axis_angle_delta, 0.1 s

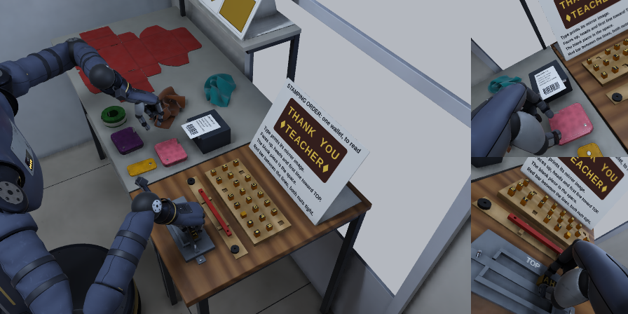R 487 -258 39, 3 1 -100, 99 12 3, 3, tips 15 33 124, 16 58 126, 6 45 63, -10 43 55, -22 42 51. L 483 92 143, 3 -24 -97, -99 -13 0, 11, tips 15 -28 124, 15 -65 125, 6 -44 74, -10 -40 66, -22 -39 59. Camera 346 -934 1061, 26 63 -73, 92 -38 0

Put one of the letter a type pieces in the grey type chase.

right position: -0.1 0.0 -0.1; gripper: 0.0; thumb: 0.1 0.7 -0.1; index: 0.1 -0.7 -0.2; middle: 0.0 0.0 0.0; ring: 0.0 -0.1 0.0; little: 0.0 0.0 0.0
left position: 0.0 0.0 0.0; gripper: 1.1; thumb: 0.0 0.0 0.0; index: 0.0 -0.1 0.0; middle: 0.0 0.0 0.0; ring: 0.0 0.0 0.0; little: 0.0 0.0 0.0
